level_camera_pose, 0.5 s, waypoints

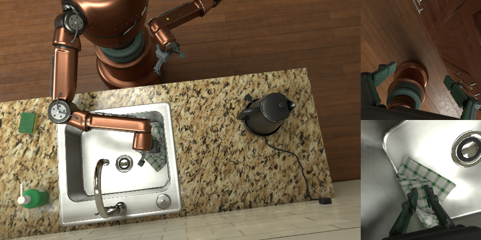R -128 1460 144, 10 99 -1, -99 10 5, 22. L -63 1437 602, 0 100 0, -62 0 -79, 138. Camera 2238, 0 98 20, 100 0 0
R468865286510599499401510505022 L484859401500600500438500421138

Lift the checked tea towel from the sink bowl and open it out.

R468867286
